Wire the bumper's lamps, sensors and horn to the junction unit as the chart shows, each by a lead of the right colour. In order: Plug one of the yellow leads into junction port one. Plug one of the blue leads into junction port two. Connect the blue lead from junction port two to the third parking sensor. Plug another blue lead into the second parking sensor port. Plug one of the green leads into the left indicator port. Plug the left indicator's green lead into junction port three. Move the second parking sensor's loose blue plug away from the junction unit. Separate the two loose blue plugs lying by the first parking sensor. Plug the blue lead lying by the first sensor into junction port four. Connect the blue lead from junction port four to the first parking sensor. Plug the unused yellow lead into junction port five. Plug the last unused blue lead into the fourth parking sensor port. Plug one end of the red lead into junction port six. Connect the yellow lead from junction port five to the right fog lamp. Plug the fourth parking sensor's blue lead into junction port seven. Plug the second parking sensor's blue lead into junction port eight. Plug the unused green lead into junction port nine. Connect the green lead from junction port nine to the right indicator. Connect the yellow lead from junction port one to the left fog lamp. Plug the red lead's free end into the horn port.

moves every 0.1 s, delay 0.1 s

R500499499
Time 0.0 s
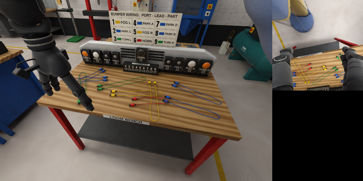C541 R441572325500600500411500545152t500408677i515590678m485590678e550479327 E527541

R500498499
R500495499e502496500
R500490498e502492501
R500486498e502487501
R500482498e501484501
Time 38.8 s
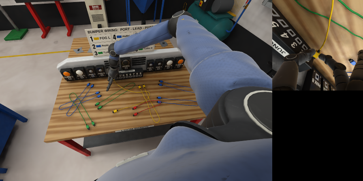C553 R448706438484597518454509412065t500483678i515626655m485515678e555566403 E470553

hold
R500499498
hold
hold
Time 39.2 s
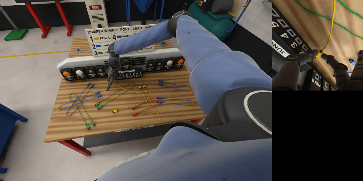C553 R448706438484597518454509411060t500492674i515626655m485522681e555566403 E470553

hold
Rt500484505m500483494
Rt500477507
Rt500476507
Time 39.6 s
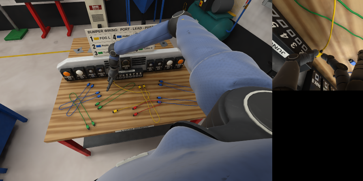C553 R448706438484597518454509412061t500490674i515626655m485521681e555566403 E470553

Rt500484504m500491497
Rt500501500m500495498
Rt500516496
Rt500525492m500498499
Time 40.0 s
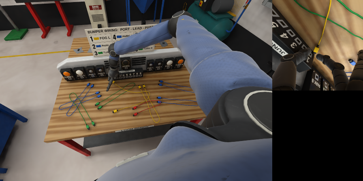C553 R448706438484597518454509412076t500467681i515626655m485505675e555566403 E470553

Rt500516495
Rt500504498
Rt500497501
Rt500496501
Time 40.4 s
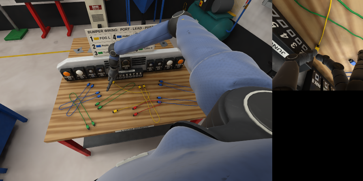C553 R448706438484597518454509412054t500488675i515626655m485504674e555566403 E470553

hold
Rt500494501
hold
hold
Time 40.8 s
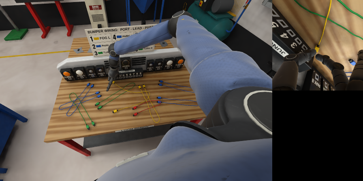C553 R448706438484597518454509412059t500483676i515626655m485504674e555566403 E470553

Rt500499500
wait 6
Rm500501500
Rm500502501
hold
Rm500502501
hold
hold
hold
hold
hold
R499500499499506499500
